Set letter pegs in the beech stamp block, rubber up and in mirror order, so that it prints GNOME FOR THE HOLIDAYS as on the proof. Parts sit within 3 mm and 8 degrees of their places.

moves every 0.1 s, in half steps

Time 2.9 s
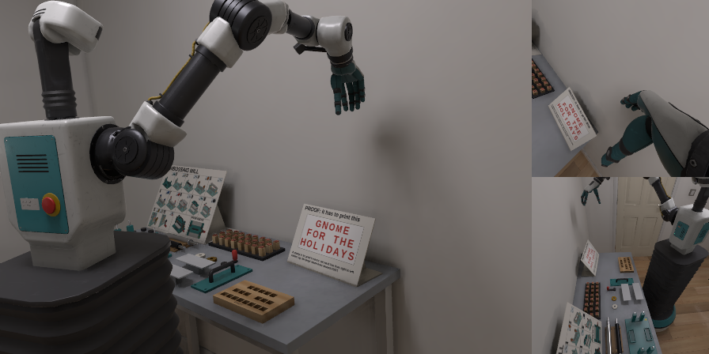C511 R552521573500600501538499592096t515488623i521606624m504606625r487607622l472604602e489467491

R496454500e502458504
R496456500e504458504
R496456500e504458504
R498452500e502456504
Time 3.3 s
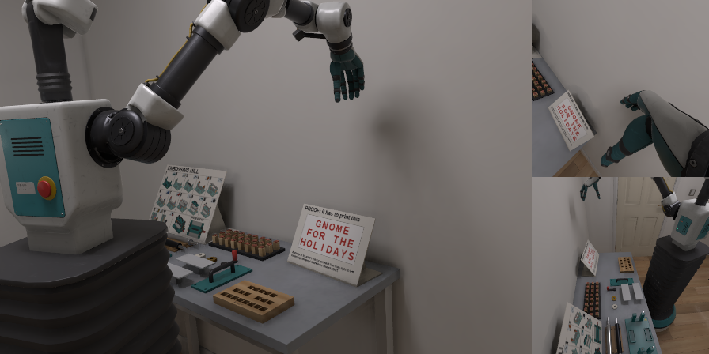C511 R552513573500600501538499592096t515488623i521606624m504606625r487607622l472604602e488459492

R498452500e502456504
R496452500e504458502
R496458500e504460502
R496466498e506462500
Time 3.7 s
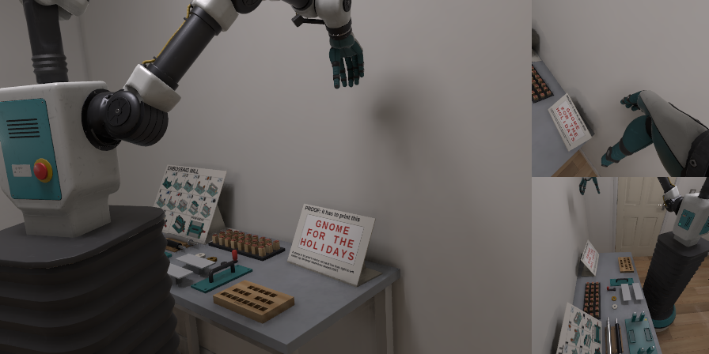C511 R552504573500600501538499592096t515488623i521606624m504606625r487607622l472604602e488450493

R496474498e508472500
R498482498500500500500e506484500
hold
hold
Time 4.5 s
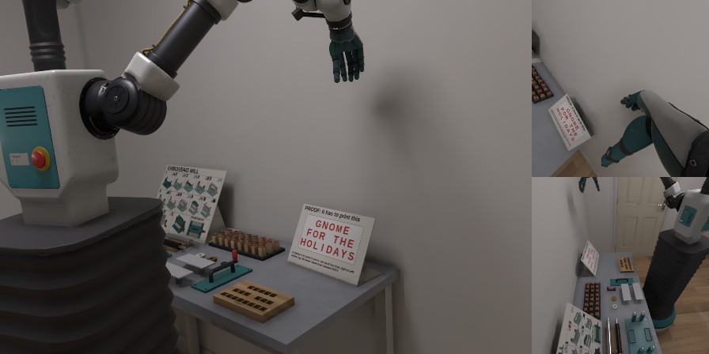C511 R552501573500600500538500592096t515488623i521606624m504606625r487607622l472604602e489445492

Rm500497500
Ri498500500m500480498r500487501l500497502
Ri496500500m501453483r500460494l502476507
Ri495500500m502445459r502440468l506444494
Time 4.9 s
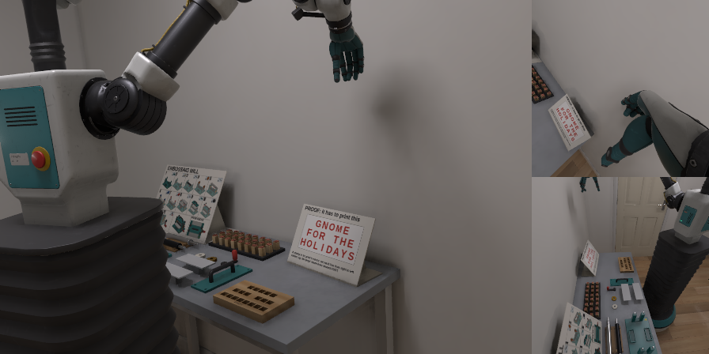C511 R552501573500600500538500592084t515488623i518605624m505568615r487576619l473587609e489445492

Rm502463455r503451451l507440465
Ri498500500m501486469r503478455l504465454
Rl501493468
Rl500501487
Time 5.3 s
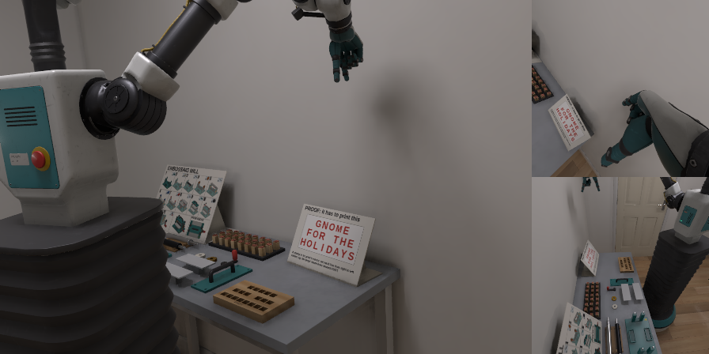C511 R552501573500600500538500592072t515488623i515605624m506543576r490540569l478538565e489445492

Rr500500497l501500495
R496496498l501500497
R496500494498500500500
R501506484498500502500
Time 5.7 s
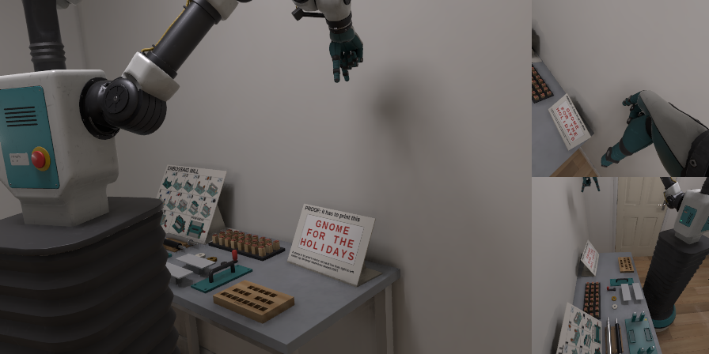C511 R552502572500600500538500592072t515488623i515606624m506543575r490540566l479539560e489445492

R503514474496500504500
R505520466496500506500
R507528458494500506500
R508534450494500508500
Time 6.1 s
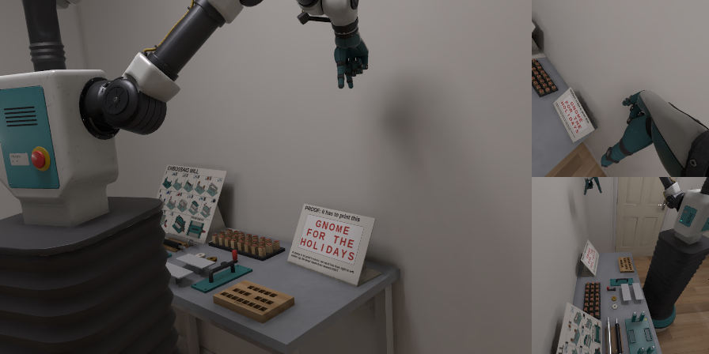C511 R554507565496600497538505592072t515488623i515606624m506543575r490540566l479539560e492448488

R506542446492500508500
R504548442490498510500
R500556440490498510500
R498562440490496512500
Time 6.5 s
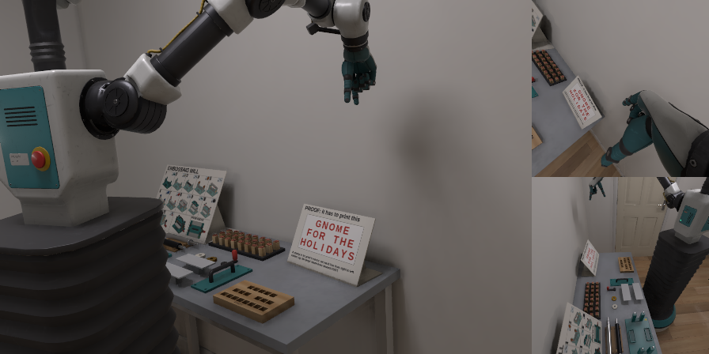C511 R555517554490599491537513592072t515488623i515606624m506543575r490540566l479539560e498455478

R492568444490494512500
R488572448490492510500
R481576455492490510500
R477576463492488510500
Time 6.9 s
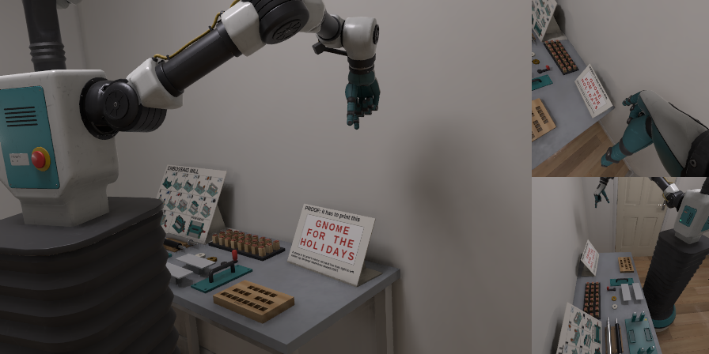C511 R553532544483597484530520593072t515488623i515606624m506543575r490540566l479539560e505468467

R471576471492488508500
R467574481494486506500
R462572493496486504500
R458566503498486502500
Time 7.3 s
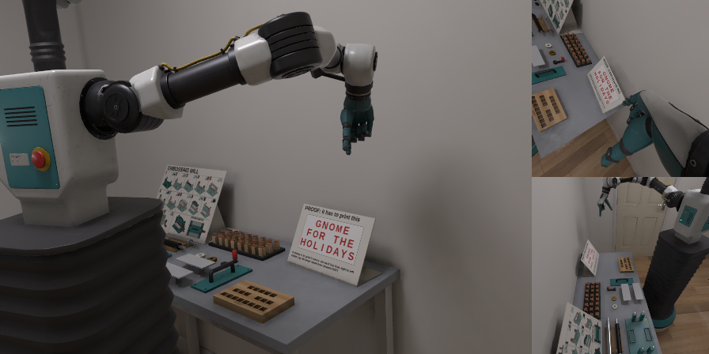C511 R548545541481596479522525594072t515488623i515606624m506543575r490540566l479539560e510486460

R456560513500486500500e513618480
R453554523504484498500e512624492
R453544531504486496500e504614500
R451536538506486494500
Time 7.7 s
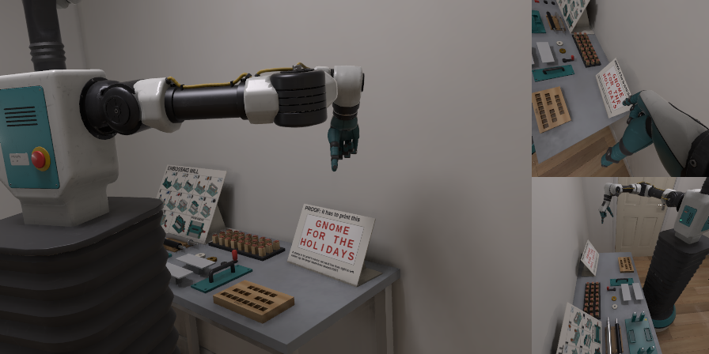C511 R539558545485597479512522597072t515488623i515606624m506543575r490540566l479539560e512508458

R451526544508488492500
R450518548510490492500
R452508551510492492500
R452502551512494492500
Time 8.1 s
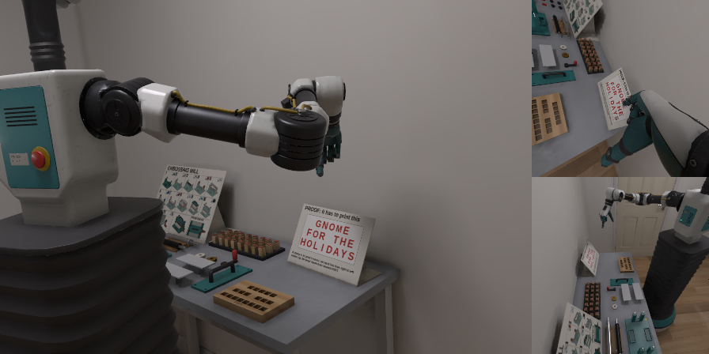C511 R531561553490598484507517598072t515488623i515606624m506543575r490540566l479539560e511526463

R456496549512494490500
R461490545512496490500
R463486543512498492500
R467484539510498494500
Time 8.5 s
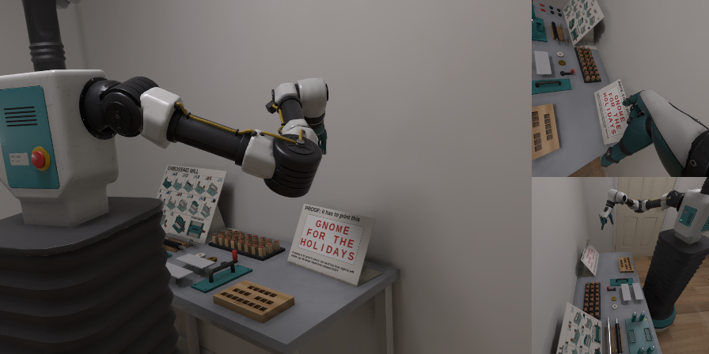C511 R523560563497600493505507600072t515488623i515606624m506543575r490540566l479539560e508540470

R469484533510498494500
R473484527508500494500
R479486521508500496500
R486488516506500498500
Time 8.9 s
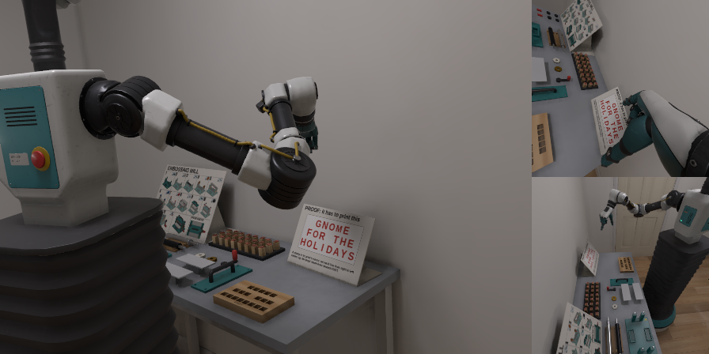C511 R519558569499600499504501600072t515488623i515606624m506543575r490540566l479539560e505547476

R490490510
hold
hold
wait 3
R494496502
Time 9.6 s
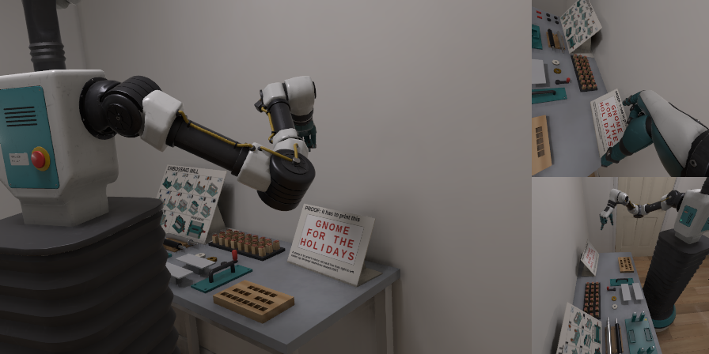C511 R518557569500600500504500600072t515488623i515606624m506543575r490540566l479539560e505548478

R494494502
hold
hold
hold
R492508512502502500500
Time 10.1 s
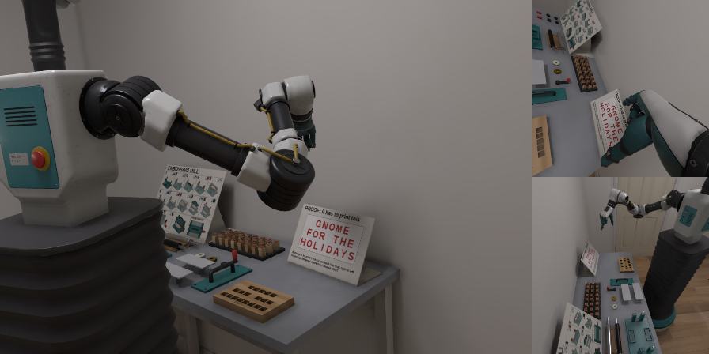C511 R517556570500600500504500600072t515488623i515606624m506543575r490540566l479539560e505548478

R487522528502504500500
R476542551502506502500
R470556569504508502500
R461570585504510502500
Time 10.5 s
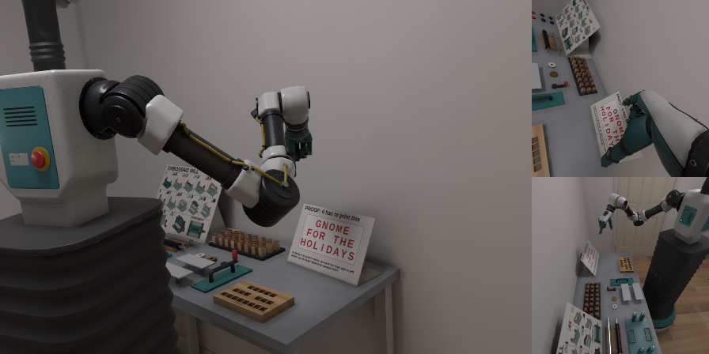C511 R514564578498600502508498600072t515488623i515606624m506543575r490540566l479539560e494562491

R457576593502512502500
R451580598500514502500
R449582600500516500500
R449582600500516498500
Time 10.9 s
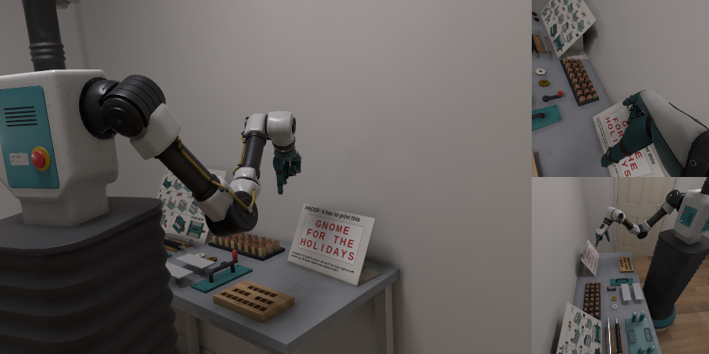C511 R506580597496600503517498599072t515488623i515606624m506543575r490540566l479539560e470574514

R447580602498516498500
R445578602498516496500
R445578602498516496500
R443580602498516496500
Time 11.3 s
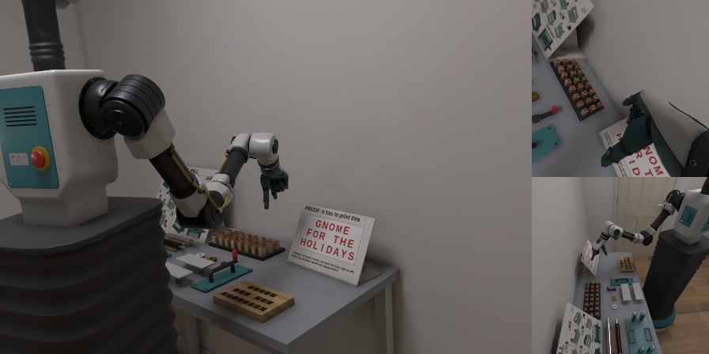C511 R496596617497600501527499596072t515488623i515606624m506543575r490540566l479539560e451573529

R441578600498516496500
R441574594498514494500
R445566586500512494500
R456554569502510496500
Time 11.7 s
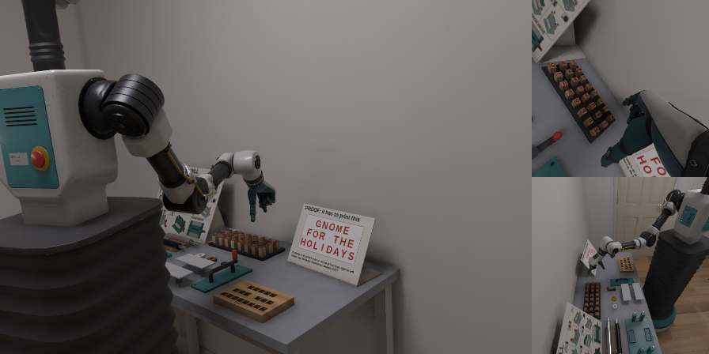C511 R485611635499600499536501593072t515488623i515606624m506543575r490540566l479539560e442565541

R468538549
R481520527502504498500
hold
hold
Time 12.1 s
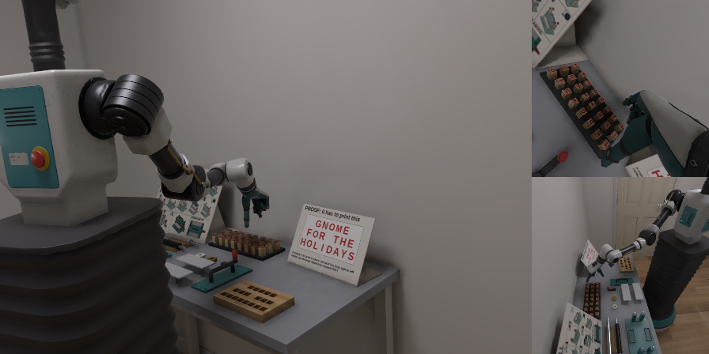C511 R480616642500600500538500592072t515488623i515606624m506543575r490540566l479539560e441559547

hold
hold
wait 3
R500496498
hold
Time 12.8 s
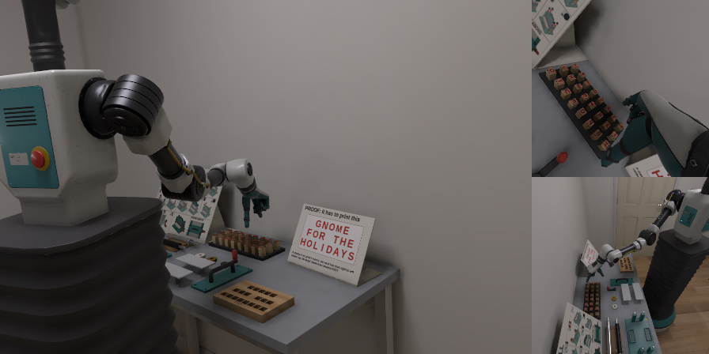C511 R481616642500600500538500592072t515488623i515606624m506543575r490540566l479539560e441559546

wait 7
R496496498
hold
hold
hold
hold
hold
hold
R498496488500496498500t500511502i500489502
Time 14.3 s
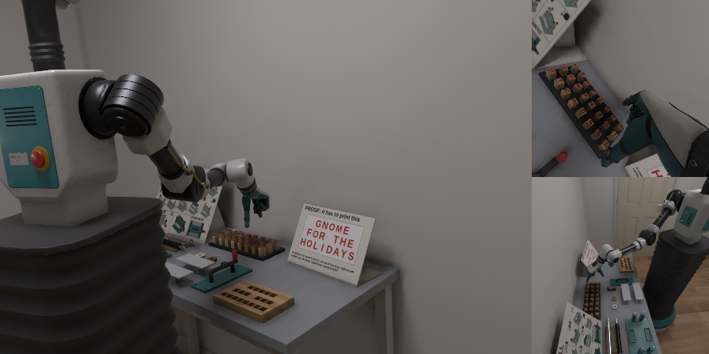C511 R481616642500600500538500592072t515488623i515606624m506543575r490540566l479539560e441559546

R499496476502488498500t500512501
R500498450504476498500t500514501i500487501
R500496430506464498500t500510500i500489500
R499496410510454496500t500511500i500490500
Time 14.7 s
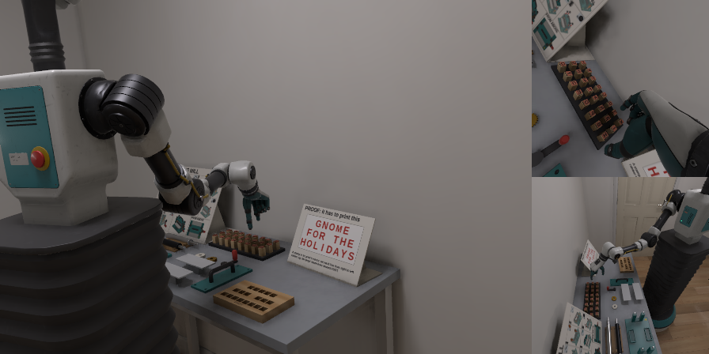C511 R481616634501600502525497597048t515504625i515589626m506543575r490540566l479539560e440568538

R497492398512448496500t500511500i500490500
R496492386514444496500t500510500i500490500
R490492376516440497500t500510500i500489500
R482492367516438497500t500509500i500488500
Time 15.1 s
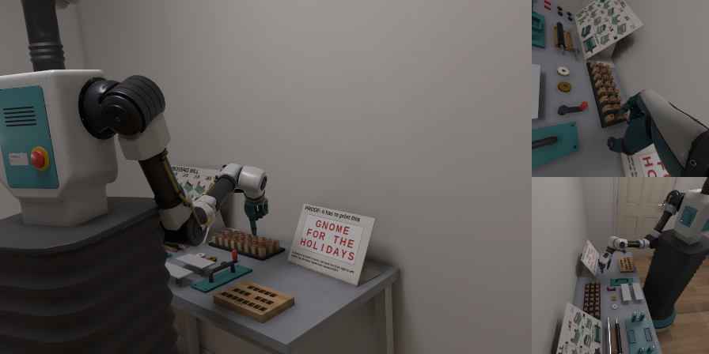C511 R481615616502599511494489599031t515515625i515578626m506543575r490540566l479539560e444582517

R470492365516442495500t500509500i500489500
R460492367516446493500t500509500
R448496370516454491500t500504499i500493498m500501499
R440498374516462489500t501517495i502482494m500500497r500500498l500500498
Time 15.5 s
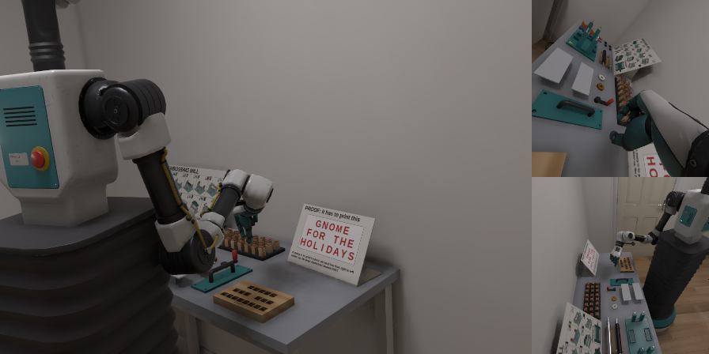C511 R474614588502597525454479586012t515527625i516565625m506543574r490540566l479539560e449588488

R438498384516470489500t500505499i500495499m500500499r499500500l500500499
R439498396514476488500t501510498i501492498m500500498r500500498l500500498
R454500427510482492500t499494502i498510503m500500502r500500501l500500501
R469500453506488494500
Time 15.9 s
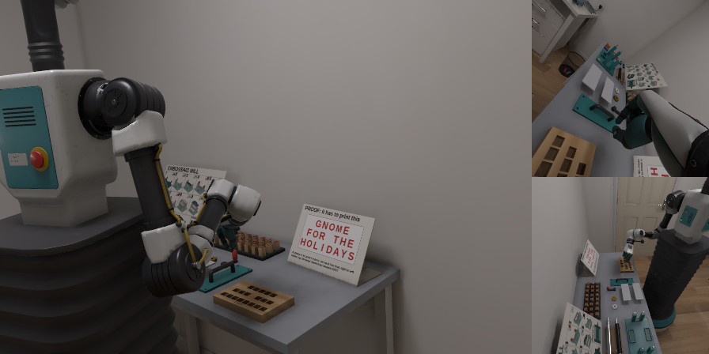C511 R463614568504594535438475574000t516536623i516556623m506543573r490540564l479539558e447586463

R487500482
hold
hold
Ri500501500
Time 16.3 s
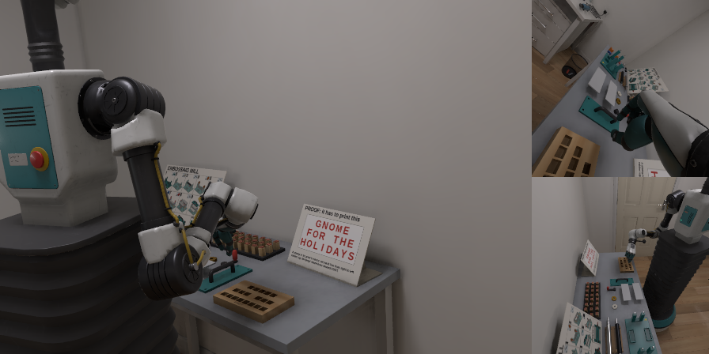C511 R462614565505593536436475573009t515530624i515564625m506543575r490540566l479539559e447585460

R498498502
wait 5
R500500504
hold
hold
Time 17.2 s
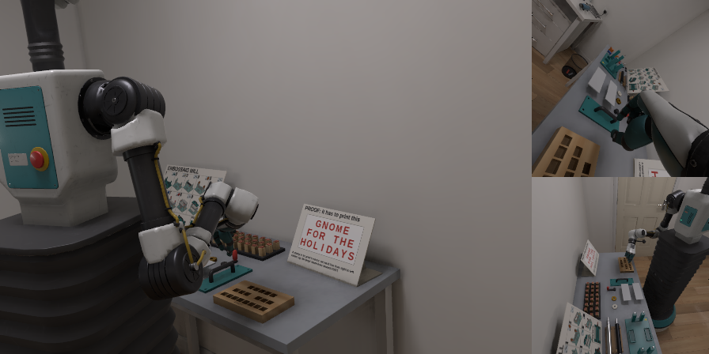C511 R462614565504593536436475573009t515529624i515564625m506543575r490540566l479539559e447585460

hold
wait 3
B501502499
B504508497
B508516493
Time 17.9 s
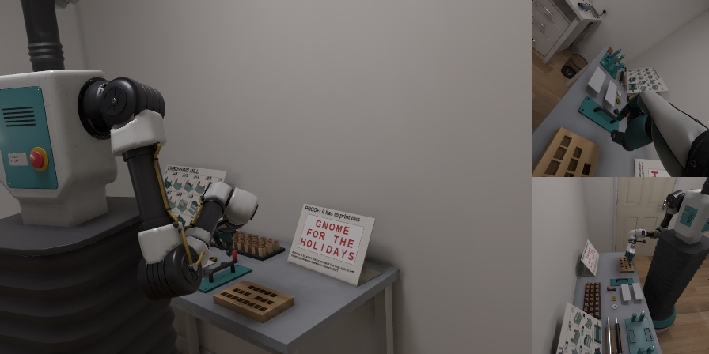C511 R462614566504593536436475573009t515529624i515564625m506543575r490540566l479539559e446585461

B513524489
B518532485
B522540482
B525546480
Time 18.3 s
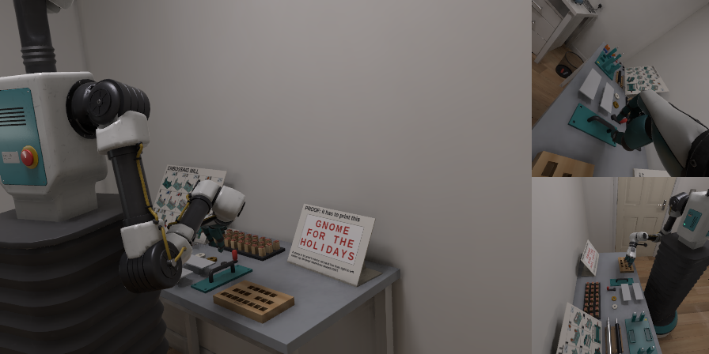C511 R455614575506593536439475575009t515529624i515564625m506543575r490540566l479539559e434585471

B528552477
B531555475
B533559473
B534560473
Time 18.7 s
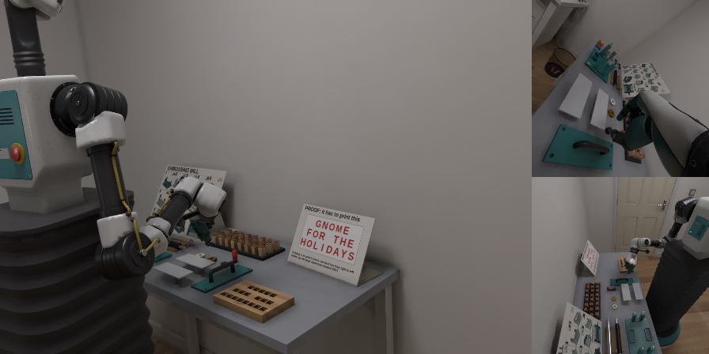C511 R442614593509593535446475580009t515529624i515564625m506543575r490540566l479539559e417585488

B534562472
B535563472
B533560473
B532556475
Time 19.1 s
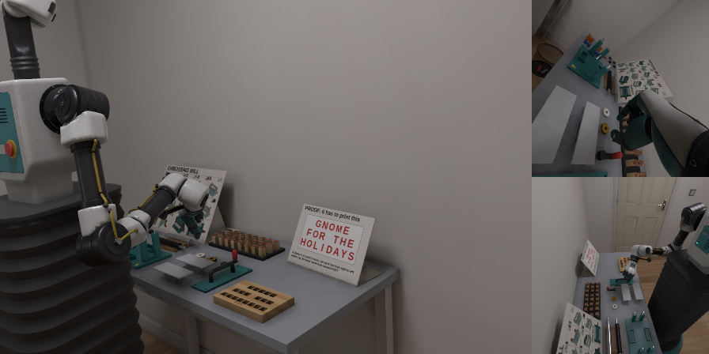C511 R432614612512593534452475584009t515529624i515564625m506543575r490540566l479539559e398585509

B530553476
B526548478
B523542481
B519536484
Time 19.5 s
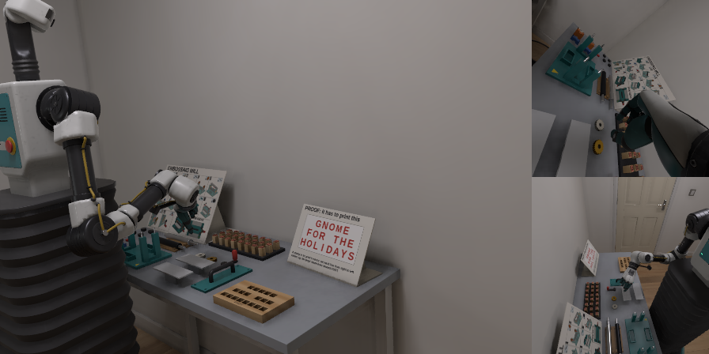C511 R425614627514593533458475587009t515529624i515564625m506543575r490540566l479539559e385585527

B515528487
B511520491
B507512495
hold
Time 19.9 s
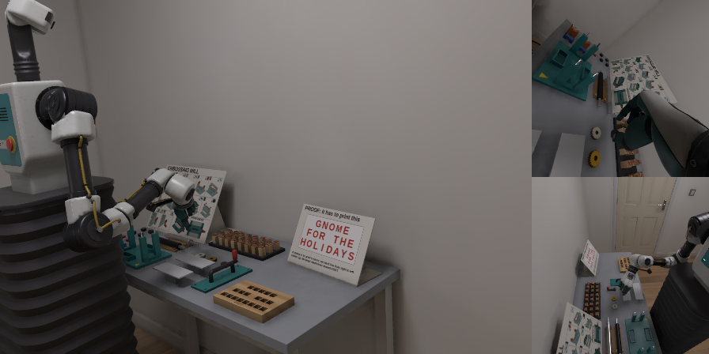C511 R423614634515593533460475588009t515529624i515564625m506543575r490540566l479539559e379585536

hold
hold
hold
hold
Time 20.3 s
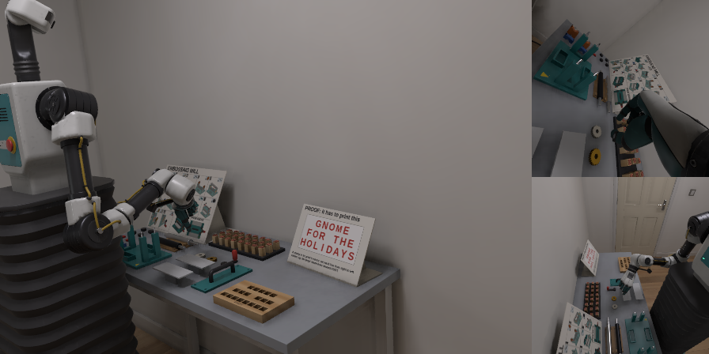C511 R423614632515593533460475588009t515529624i515564625m506543575r490540566l479539559e379585536

hold
hold
hold
hold
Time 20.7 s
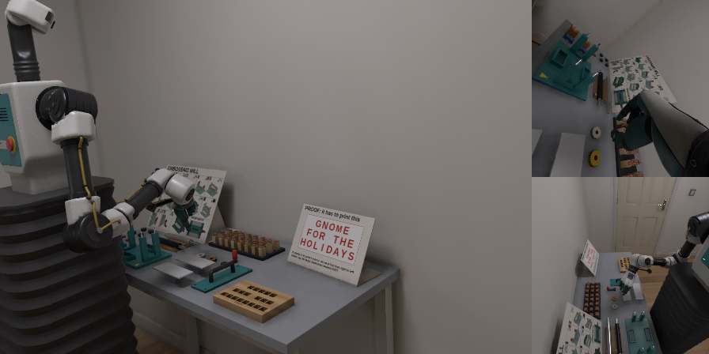C511 R423614633515593533460475588009t515529624i515564625m506543575r490540566l479539559e378585536

hold
hold
R512500508498506500500
R528504515496514502500
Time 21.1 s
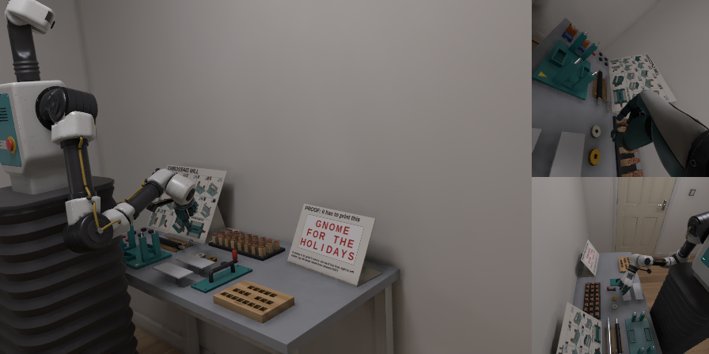C511 R424614633515593532462475589009t515529624i515564625m506543575r490540566l479539559e378585537

R557510528492530506500
R583516539490544510500
R604522549488554512500
R614524552488558512500
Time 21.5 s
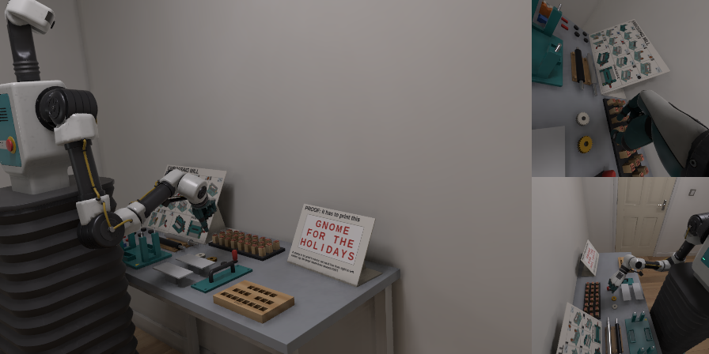C511 R441618640516596521491480598009t515529624i515564625m506543575r490540566l479539559e382588549

R618524554488560514500
R618524554488562516500
R618524554487566518500
R616524554489566518500
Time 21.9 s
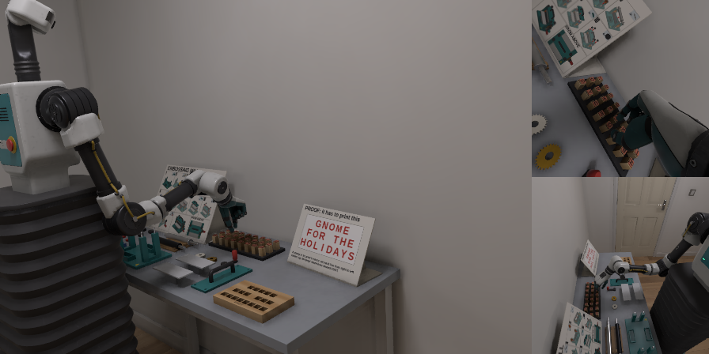C511 R464624650510599507534490594009t515529624i515564625m506543575r490540566l479539559e392587569

R610522552491564516500
R602522549492560514500
R581522539494550512500
R555522526496536508500
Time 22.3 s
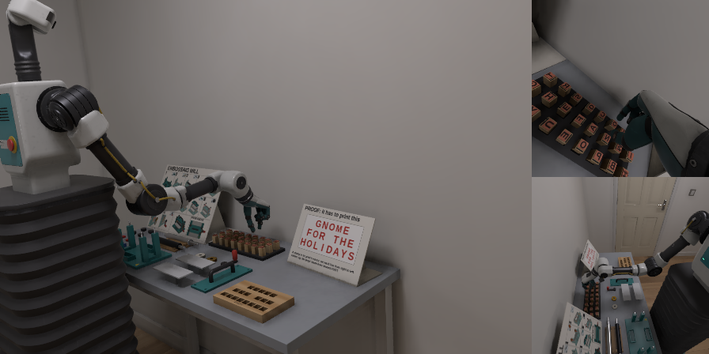C511 R482629658500600500566500575009t515529624i515564625m506543575r490540566l479539559e404578588

R528520513498520502500
R510514504
R498508500
hold
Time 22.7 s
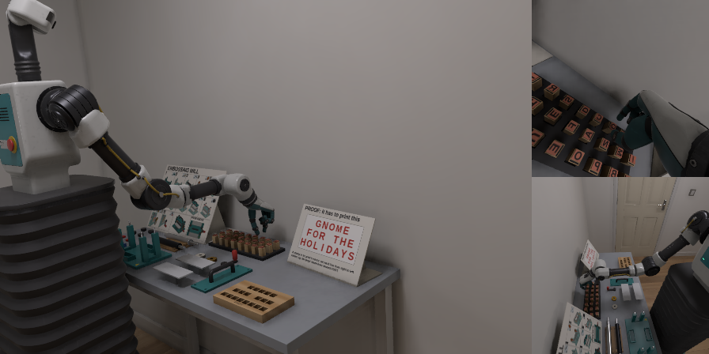C511 R485632659500600500570500572009t515529624i515564625m506543575r490540566l479539559e406575593

hold
hold
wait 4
R496494498
hold
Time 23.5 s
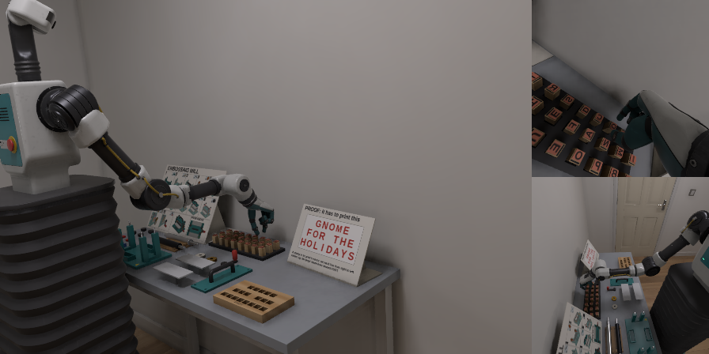C511 R485632659500600500570500572009t515529624i515564625m506543575r490540566l479539559e406575593

hold
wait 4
R486490508504500504500
R467484519508500508500
R439486538514500514500
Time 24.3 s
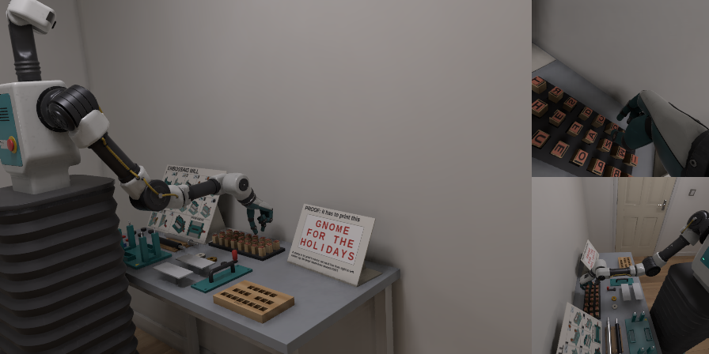C511 R483631661498600502570500572009t515529624i515564625m506543575r490540566l479539559e405576592

R412492551519500519500
R396496563523500523500
R392496567525502525500
R392498569525500525500
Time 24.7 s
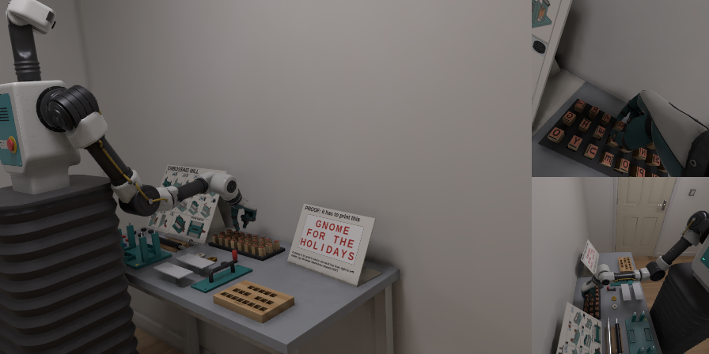C511 R464630673484597516570500571009t515529624i515564625m506543575r490540566l479539559e396579594

R400500563523500523500
R422506548517500519500
R449514532512500512500
R474518515506500506500
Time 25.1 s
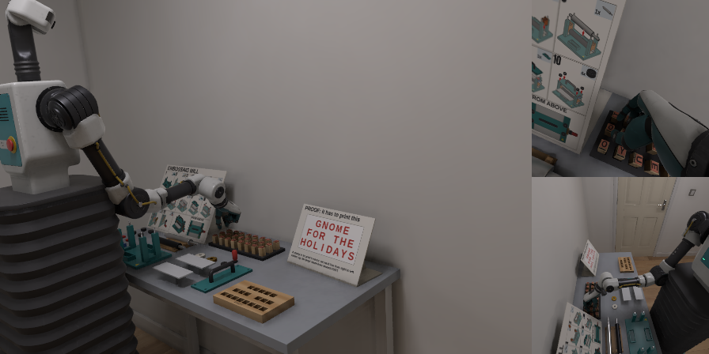C511 R448632683472592528570500571009t515529624i515564625m506543575r490540566l479539559e388580596

R490514506
R498506500
hold
hold
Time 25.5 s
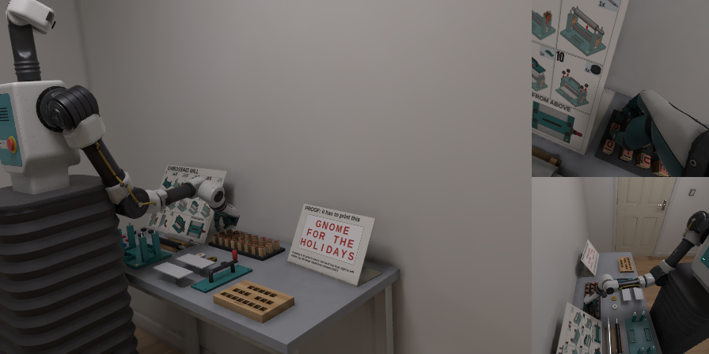C511 R447634684471591529570500571009t515529624i515564625m506543575r490540566l479539559e388580597

hold
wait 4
R496506500
R496516502
R496522502
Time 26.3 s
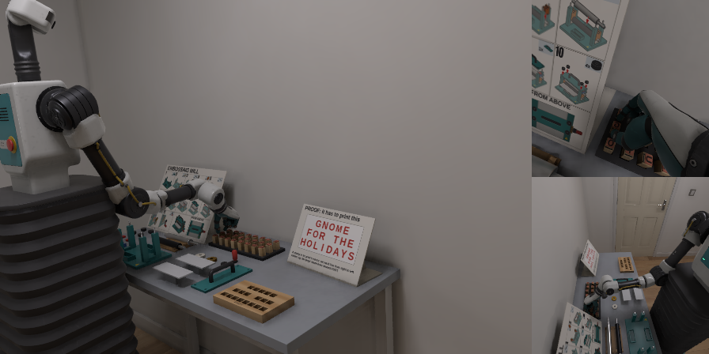C511 R447636684471591529570500571009t515529624i515564625m506543575r490540566l479539559e388580597

R498520502
R498514500
R498506500t500504500i500496500
hold
